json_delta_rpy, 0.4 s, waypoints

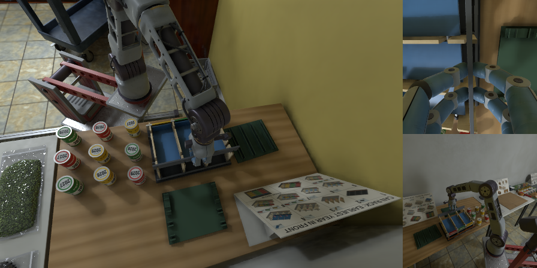R 771 -293 952, 1 -1 -100, 59 -81 1, 0, tips 18 -7 146, 18 8 146, -18 8 146, -18 -7 146. Base. Camera 791 -529 1561, -6 47 -88, 93 34 12

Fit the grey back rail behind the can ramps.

{"arm": {"position": {"x": -1.3, "y": 0.6, "z": -14.7}, "rotation": {"roll": -0.2, "pitch": 0.0, "yaw": 0.0}, "thumb": {"thumb_x": 0.0, "thumb_y": 24.5, "thumb_z": -15.6}, "index": {"index_x": 0.0, "index_y": -37.4, "index_z": -26.3}, "middle": {"middle_x": 0.0, "middle_y": -36.4, "middle_z": -25.3}, "ring": {"ring_x": 0.0, "ring_y": 35.9, "ring_z": -25.9}}}
